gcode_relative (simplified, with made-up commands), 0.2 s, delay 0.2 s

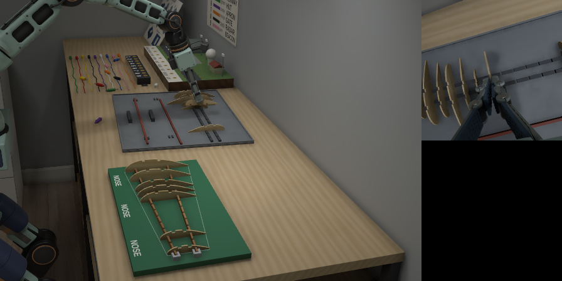R 713 196 918, 35 -3 -94, -6 -100 1, 2. Base. Camera 250 -1455 1537, 27 87 -42, 96 -28 3

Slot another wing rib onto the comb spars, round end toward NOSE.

G91 G1 X-14.9 Y-42.1 Z11.5 A0.0 B0.1 C0.6 S0.0
